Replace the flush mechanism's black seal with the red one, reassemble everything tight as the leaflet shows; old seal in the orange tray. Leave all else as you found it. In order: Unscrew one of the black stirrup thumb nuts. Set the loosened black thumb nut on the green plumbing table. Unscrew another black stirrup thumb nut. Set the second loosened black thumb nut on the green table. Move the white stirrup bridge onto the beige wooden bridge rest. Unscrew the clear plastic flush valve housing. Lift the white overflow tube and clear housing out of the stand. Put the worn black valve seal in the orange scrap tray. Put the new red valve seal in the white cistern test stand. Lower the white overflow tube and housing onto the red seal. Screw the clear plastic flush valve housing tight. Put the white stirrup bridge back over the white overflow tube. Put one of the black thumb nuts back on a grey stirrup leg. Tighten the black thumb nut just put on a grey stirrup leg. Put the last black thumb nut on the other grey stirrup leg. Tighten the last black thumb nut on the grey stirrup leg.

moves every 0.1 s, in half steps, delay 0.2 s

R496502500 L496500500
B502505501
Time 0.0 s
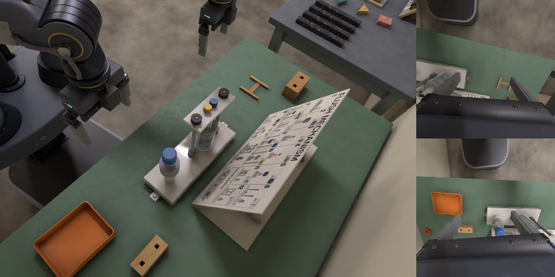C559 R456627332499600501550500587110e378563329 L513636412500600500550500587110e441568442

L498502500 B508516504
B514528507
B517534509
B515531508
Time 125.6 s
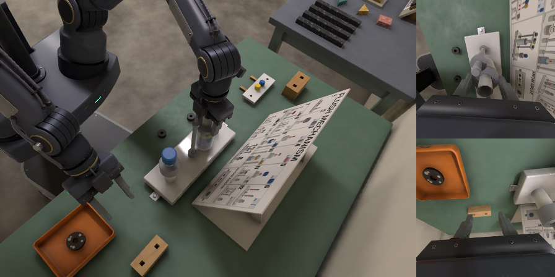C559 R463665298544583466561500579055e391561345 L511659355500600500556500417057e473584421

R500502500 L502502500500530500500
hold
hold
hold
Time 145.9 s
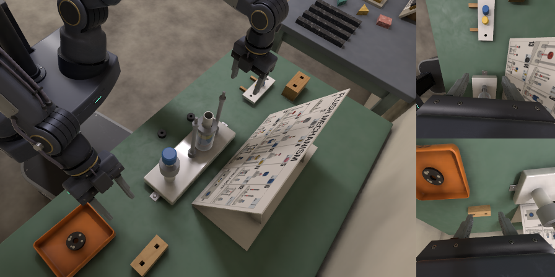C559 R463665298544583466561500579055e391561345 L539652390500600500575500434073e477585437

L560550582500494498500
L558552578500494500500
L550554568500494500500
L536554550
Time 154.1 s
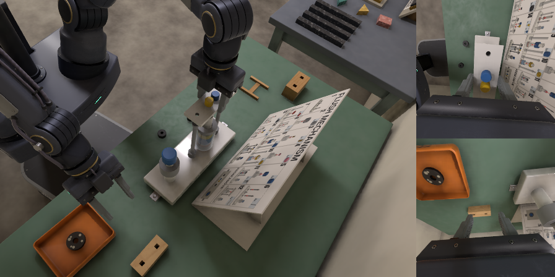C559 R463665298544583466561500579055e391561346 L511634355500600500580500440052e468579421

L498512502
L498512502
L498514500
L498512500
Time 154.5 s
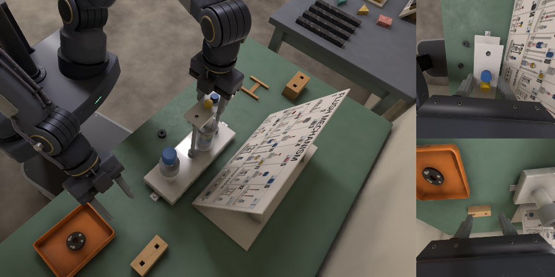C559 R463665298544583466561500579055e391561346 L511636355500600500580500439052e468579421

L498512502
L498512502
L498512502
L498510500
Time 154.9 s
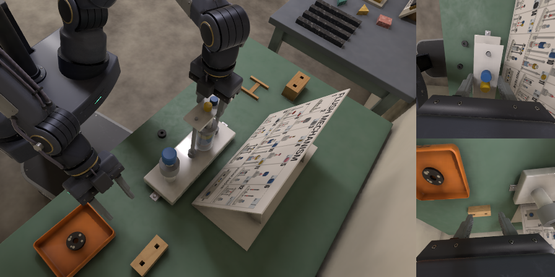C559 R463665298544583466561500579055e391561346 L511639355500600500580500439052e468580421

hold
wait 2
L498502502500500500516
hold
hold
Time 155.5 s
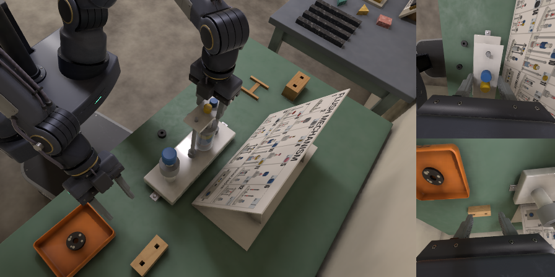C559 R463665298544583466561500579055e391561346 L511640355500600500580500440052e469580421

hold
hold
hold
L498488502
L498462502
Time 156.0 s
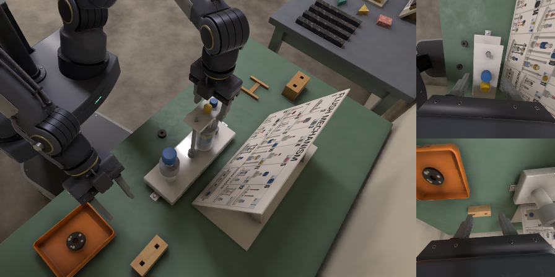C559 R463665298544583466561500579055e391561346 L511640355500600500580500440068e469580421

L488448504
L474450506500498500500
L450466514500494500478
L422484522500492500500
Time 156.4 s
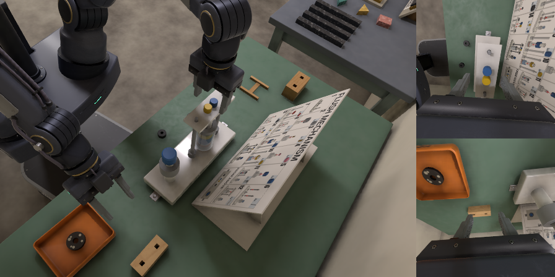C559 R463665298544583466561500579055e391561346 L510633356500600500580500440068e467579421

L410508526500490500500e462462552
L418530524500488500500
L436554520500488502500
L452576514500488502500
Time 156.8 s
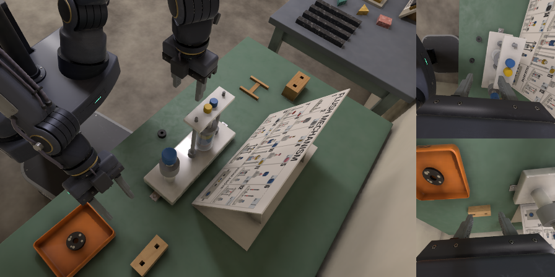C559 R463664298544583466561500579055e391561346 L494631360501600500583499445048e460572429

L464592510500488500500
L472602508500488500500
L476606508500490500500
L476606508500488500500
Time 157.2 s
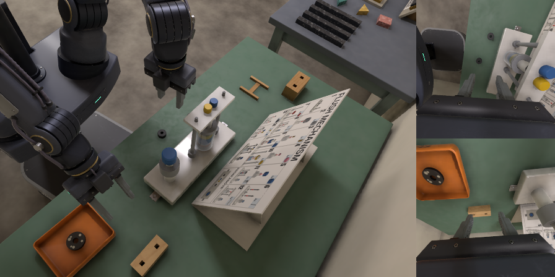C559 R463665298544583466561500579055e391561346 L485647363500600500588500452046e458569433

L474604508500488500500
L476602508500490500500
L482592506
L490570504498498500500
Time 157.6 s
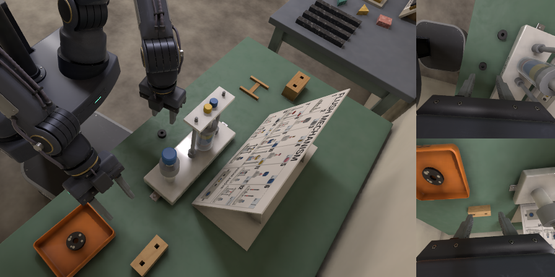C559 R463665298544583466561500579055e391561346 L480669364500600500592500460046e461572430

L496544502498498500500
L498520502
hold
hold
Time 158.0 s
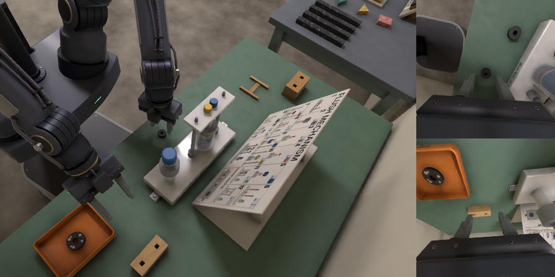C559 R463665298544583466561500579055e391561346 L479681365500600500593500462046e465576425

L500520500
L500538498
L500544500
L498538500
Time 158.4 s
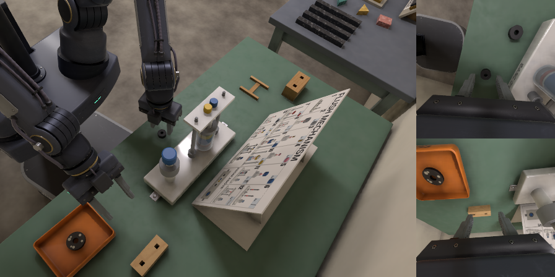C559 R463664298544583466561500579055e391561346 L479684365500600500593500462046e465576424

L498522500
hold
hold
L500502502500500500470
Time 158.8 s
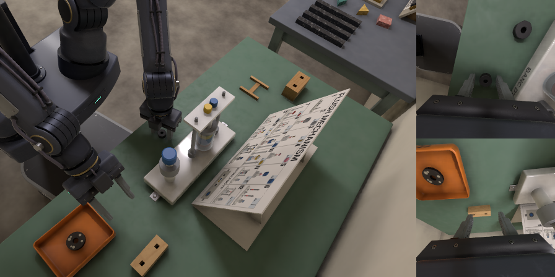C559 R463665298544583466561500579055e391561346 L479690364500600500593500462046e468579420

hold
hold
L498500500
hold
hold
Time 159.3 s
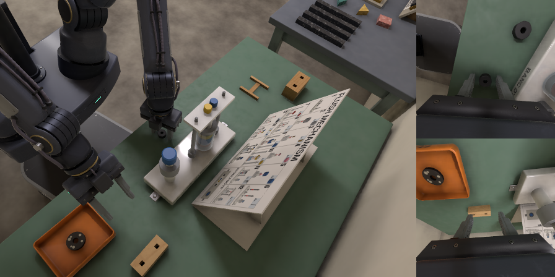C559 R463665298544583466561500579055e391561346 L479690365500600500593500462040e468579420

hold
hold
L500478500
L500452500500492498500
L500432498500470500500
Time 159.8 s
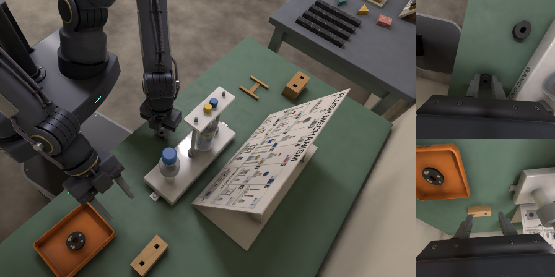C559 R463665298544583466561500579055e391561346 L479690364500600500593500462024e468579420

L502428496500448500500
L508432492500426500500
L510436492502412500500
L510440490500408500500
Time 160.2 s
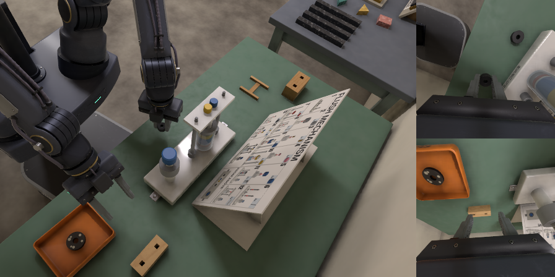C559 R463665298544583466561500579055e391561346 L479677364500600499598500481024e462574425

L510440488500406500500
L512440488500404500500
L512440490500404500500
L512440490500404500500
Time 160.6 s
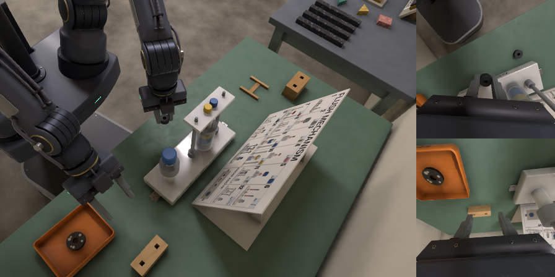C559 R463665298544583466561500579055e391561346 L482664361500600500589500545024e455569425

L510440490500404500500
L510442492500404500500
L510444492500408500500
L510442490500404500500
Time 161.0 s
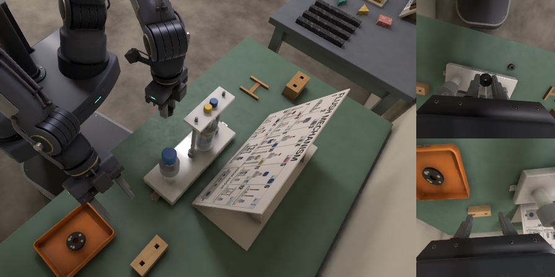C559 R463665298544583466561500579055e391561346 L485651359500600500539500592024e450567424

L512444488500406500500
L516448484500406500500
L522454480500406500500
L530464476500404500500
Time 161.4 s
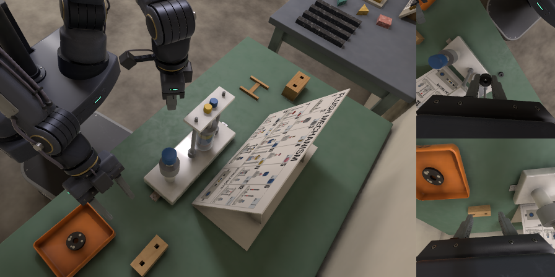C559 R463665298544583466561500579055e391561346 L488638357500600500472500596024e446565422

L536474470500404498500
L542482466500404498500
L542488466500408500500
L538498470500420500500
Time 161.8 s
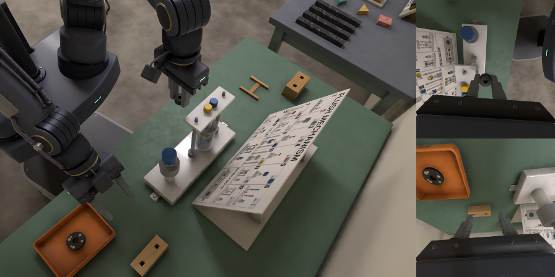C559 R463665298544583466561500579055e391561346 L494630352500600500418500557024e445567414

L532508474500434498500
L520522486500458498500
L508530496500480500500
L500522502498494500500
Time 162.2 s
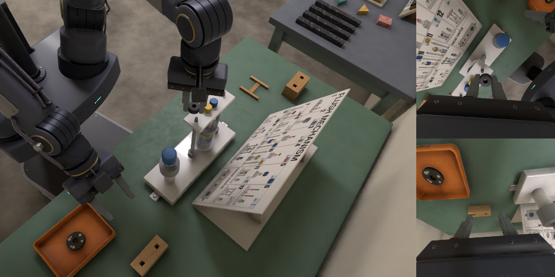C559 R463665298544583466561500579055e391561346 L502629345500600500400500501024e449574403

L498510502
hold
hold
hold
